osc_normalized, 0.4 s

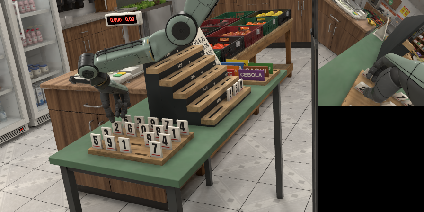R 645 -41 874, 0 0 -100, -26 -97 0, 28, tips 20 33 149, 31 80 150, 8 80 150, -13 48 80. Base. Camera 19 1319 1391, 30 -90 -32, -95 -27 -13

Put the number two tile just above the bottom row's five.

[0.003, 0.011, -0.029, -0.001, 0.007, -0.007, 0.51, 0.000, 0.000, 0.000, 0.000, 0.000, 0.000, 0.000, 0.000, 0.000, 0.000, 0.000, 0.000, 0.000, 0.000, 0.000]
